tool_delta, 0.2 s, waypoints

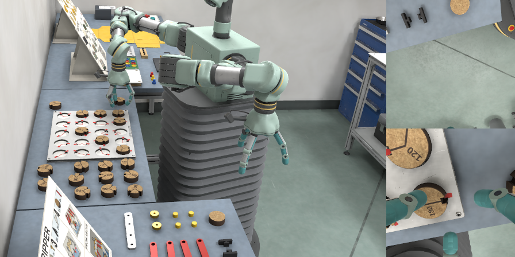R -254 873 1828, 0 100 0, 54 0 84, 58, tips 0 -37 146, 33 18 146, -32 18 146. L 231 672 1111, 0 100 0, -44 0 90, 142, tips 0 82 147, 71 -41 147, -71 -41 147. Base. Camera 932, 4 47 88, 100 -8 0

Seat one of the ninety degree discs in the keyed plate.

R519522499500500525501t500499500i500501500m500500500 L500500500 B500500500
